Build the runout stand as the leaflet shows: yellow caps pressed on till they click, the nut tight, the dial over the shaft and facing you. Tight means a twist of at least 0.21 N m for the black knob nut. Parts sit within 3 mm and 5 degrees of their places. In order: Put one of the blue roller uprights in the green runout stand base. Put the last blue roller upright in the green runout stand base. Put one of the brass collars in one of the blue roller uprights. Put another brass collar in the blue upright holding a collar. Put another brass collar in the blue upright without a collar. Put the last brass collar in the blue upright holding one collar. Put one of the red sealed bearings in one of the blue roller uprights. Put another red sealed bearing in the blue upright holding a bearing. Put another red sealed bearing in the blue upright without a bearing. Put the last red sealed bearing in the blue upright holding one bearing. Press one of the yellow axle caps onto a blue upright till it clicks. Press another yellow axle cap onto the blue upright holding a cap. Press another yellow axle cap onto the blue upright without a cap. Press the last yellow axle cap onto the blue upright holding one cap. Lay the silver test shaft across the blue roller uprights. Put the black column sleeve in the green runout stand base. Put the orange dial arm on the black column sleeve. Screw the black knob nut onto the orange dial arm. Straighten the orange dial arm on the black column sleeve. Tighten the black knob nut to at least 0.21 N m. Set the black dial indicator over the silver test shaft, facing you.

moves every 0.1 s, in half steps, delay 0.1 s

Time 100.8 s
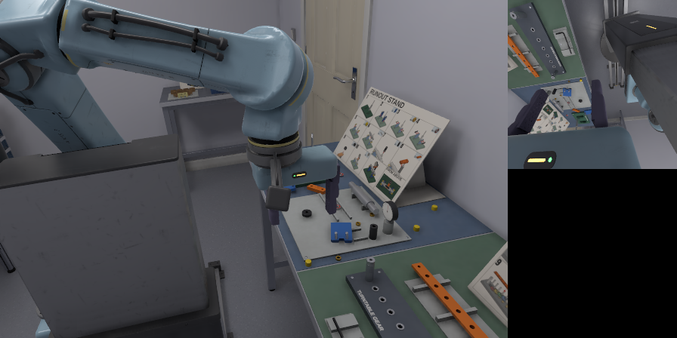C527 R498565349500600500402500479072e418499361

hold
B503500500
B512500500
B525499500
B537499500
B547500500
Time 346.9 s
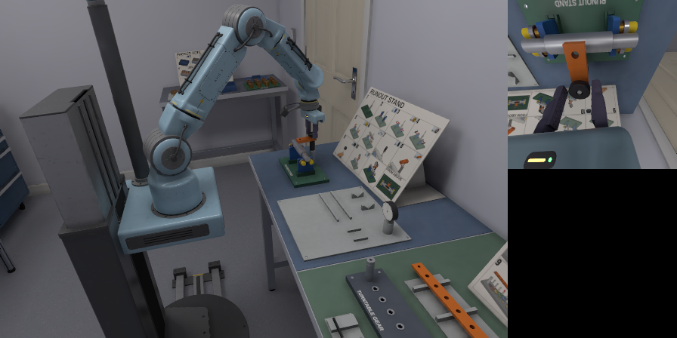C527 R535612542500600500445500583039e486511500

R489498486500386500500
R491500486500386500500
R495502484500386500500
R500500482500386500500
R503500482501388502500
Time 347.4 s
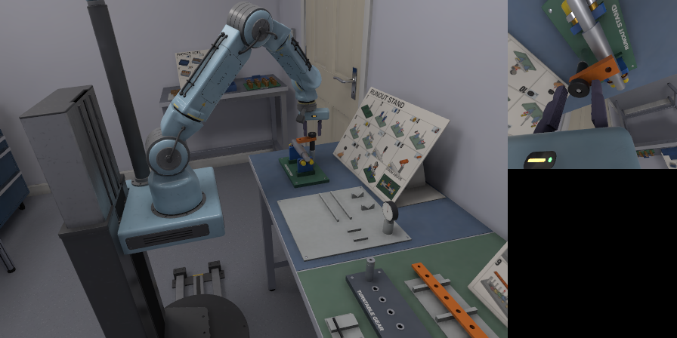C527 R533612538500600500400500492039e491511489

R506500482501390502500
R509502485500392500500
R511500488500392500500e526516463
R514500491500394500500e528520464
R516500492500394500500
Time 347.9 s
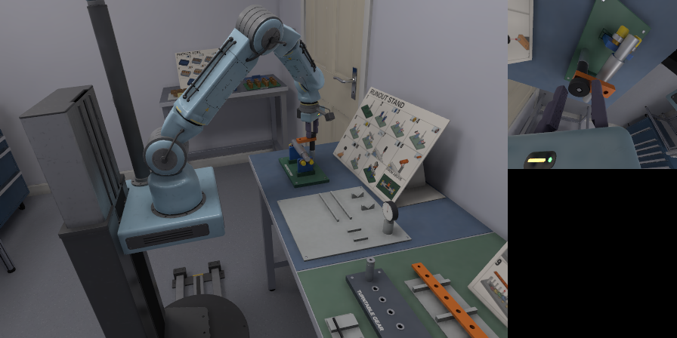C527 R536612534500600500455500410039e498515479

R515500496500398500500
R514502499501396502500e533530468
R513502500501416502500e536538462
R508500501500456500500e524526475
hold
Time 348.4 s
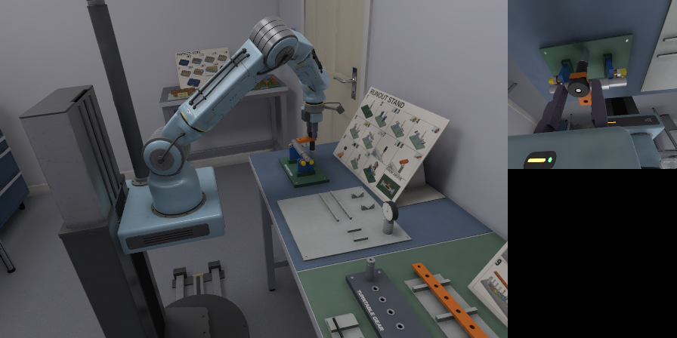C527 R539612534500600500531500405038e505522471

hold
hold
hold
R497500503500500500477
R495502507500508500500
R492502506500544500500e482480525
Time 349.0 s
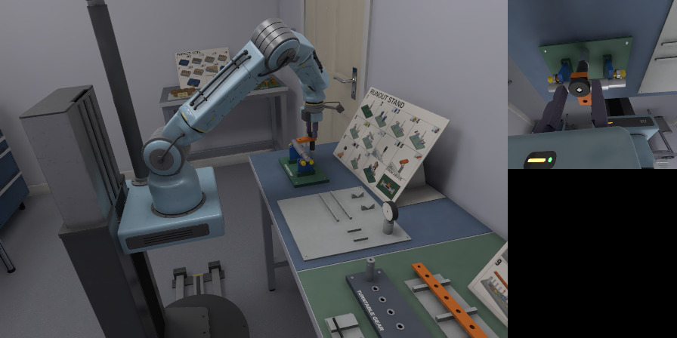C527 R538612535500600500530500405033e505522472

R490500500500582500500e471470531
R488500502500600500500
R490500503500606500500
R491500505500604500500
R491500508500604500500
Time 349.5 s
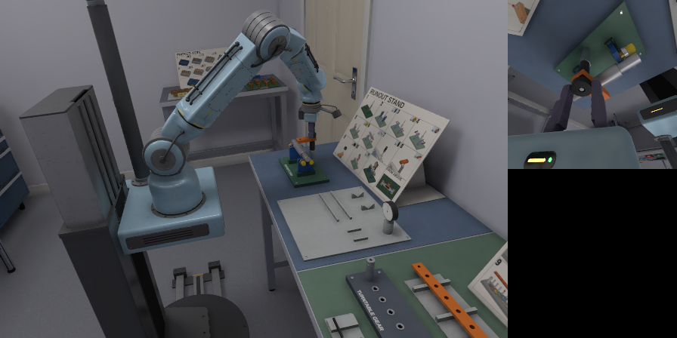C527 R536612536499600500453500412028e498515479

R493500511497606500500
R496500511497608500500
R497500513500610500500
R500502513500610500500
R500502513498612501500
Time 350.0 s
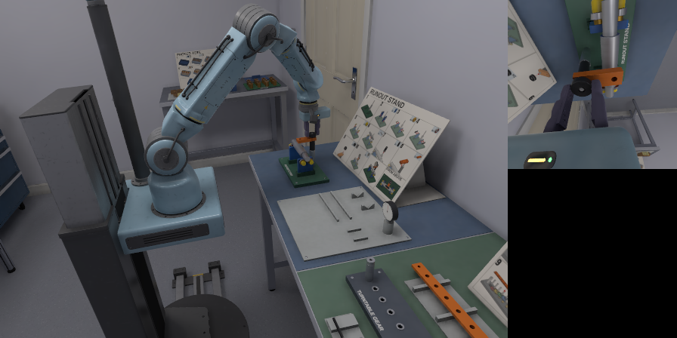C527 R534612539500600501400500493028e492512489

R505502512498614501500
R506500511498616501500
R508500509498616501500
R508500506498614501500
R509500505498614501500e488502530
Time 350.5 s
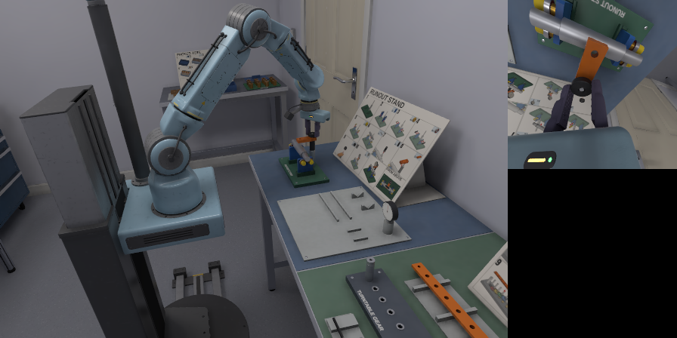C527 R536612542500600500446500584028e488512499

R510500502498614501500e489504527
R508502501498614501500
R509500498498614501500
R506500495498614501500
R506500492500616500500
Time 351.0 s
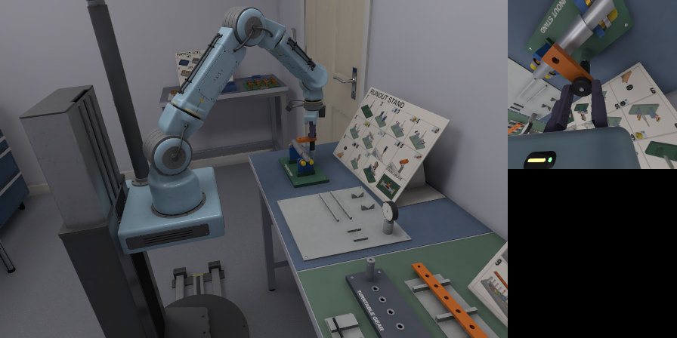C527 R540612542500600500548500588029e484513507

R505502491500614500500
R505502491500604500500
R502502490498574501500
R498500501500488500500
hold
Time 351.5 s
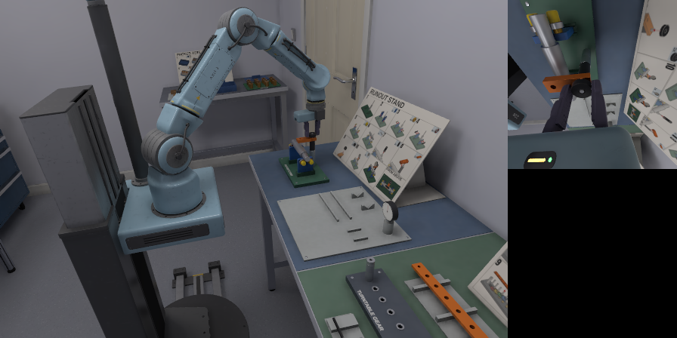C527 R541612540500600500597500525029e481513512

hold
hold
hold
R499500498500518500500
R498500494500542500500
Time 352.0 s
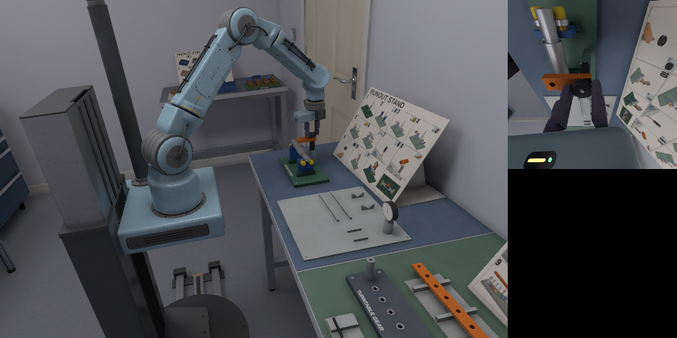C527 R541612540500600500594500535029e481513512

R498500491500572500500
R497500487500596500500
R494500487498608501500
R491500486500606503500
R491500492501586502500
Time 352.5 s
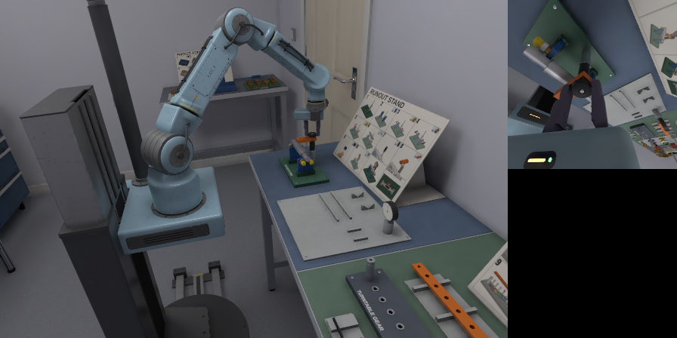C527 R541612537500600500586500449029e477515519

R492500496500560500500
R494500499500532500500
hold
hold
R497500500501502502514
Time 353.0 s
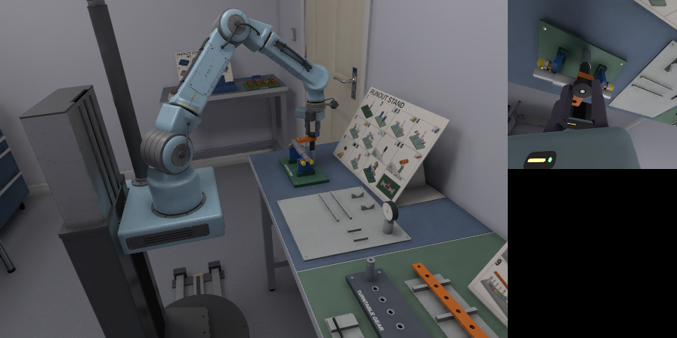C527 R541612537501600500574499433028e475515521

R496500498501502502506
R497498497
hold
R500494500
R501488502
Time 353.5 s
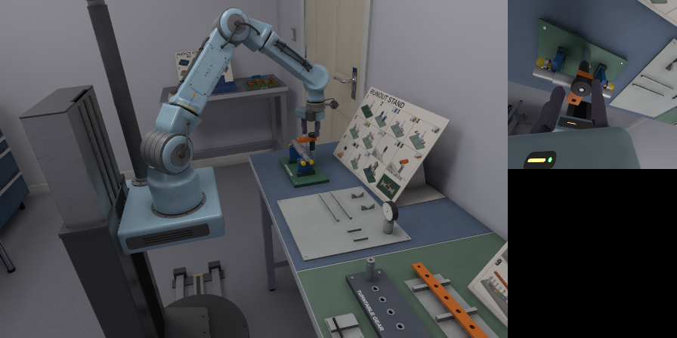C527 R540612536500600500574500432041e475515520

R503476500500498500500
R505470493500494500525
R511472476500482500500
R517482455500466500500
R524494434500450500500
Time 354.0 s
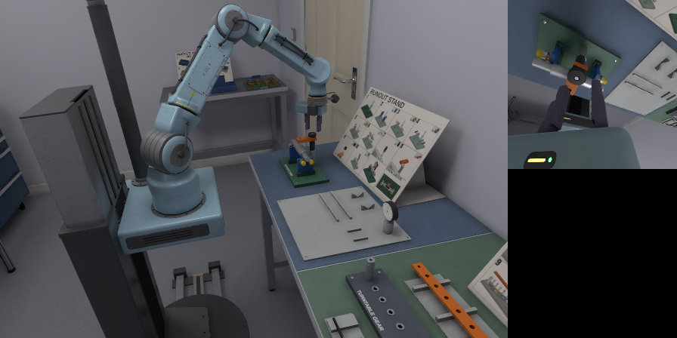C527 R543605531500600500582500443035e475511515

R528502423500440500500
R529506419500436500500
R530506416500434500500
R528508415500436500500
R530508411498434501500
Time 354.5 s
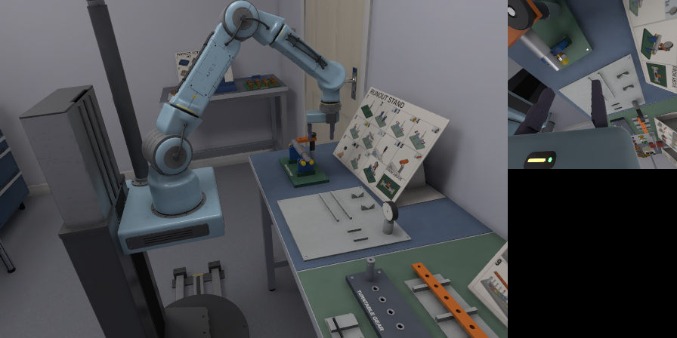C527 R550607509500600500600500499060e484509499

R530508413500434500500
R532508417500434500500
R532506419500436500500
R532506422500436500500
R532506419500436500500
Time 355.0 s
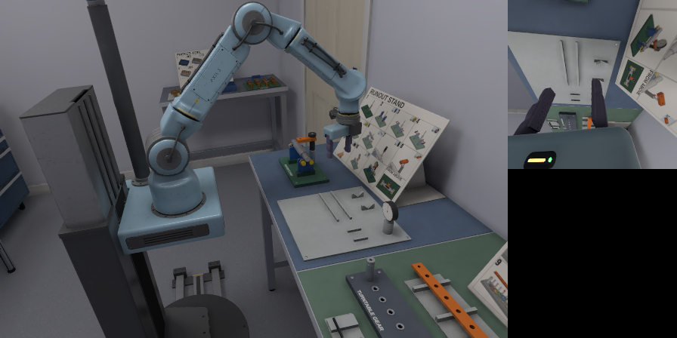C527 R559609486500600500582500557060e492511483

R532506417500434500500
R530506416500434500500
R528510418499434498500
R527512419499434498500
R525510420500436500500
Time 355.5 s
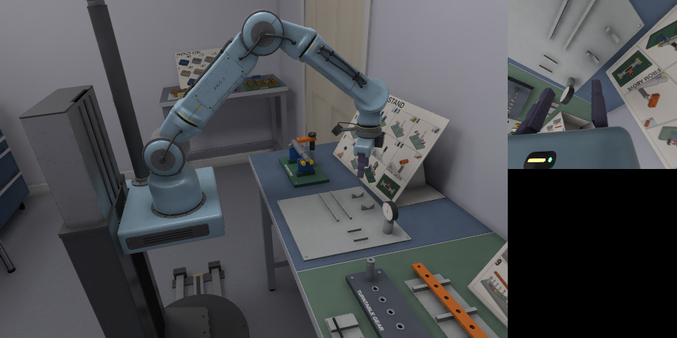C527 R567611464500600500533500594060e499515466

R527510419500436500500
R529512422500438500500
R526516437500450500500
R517516455500464500500
R509516477499480498500
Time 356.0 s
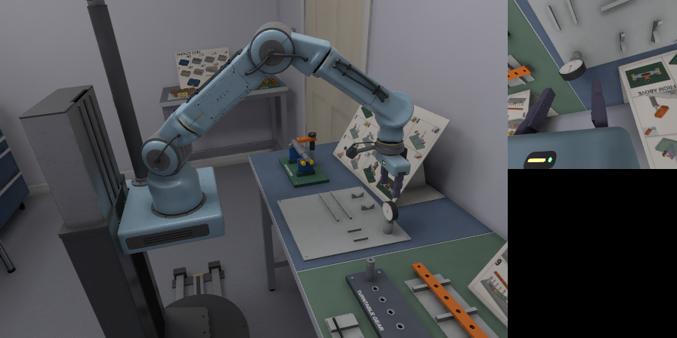C527 R573615446499600500484500599060e503522451

R502516490
R502512499500498500500
hold
hold
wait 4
R500506500
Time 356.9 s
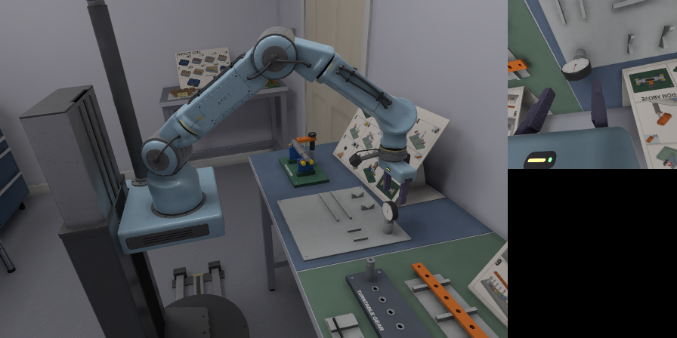C527 R574617445500600500480500598060e504524450

R500516500
R498528501502502499500
R497538503
R496542501e510518490
R497540500
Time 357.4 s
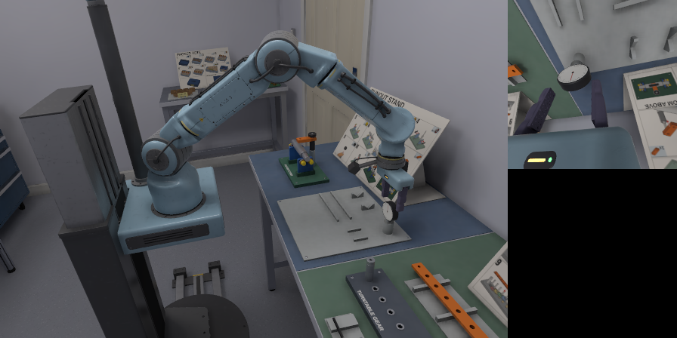C527 R573625445500600500481500598060e507527449

R499532498500502500500
R500526500
R500516500
R497508500500500500503
R499504498500500500503
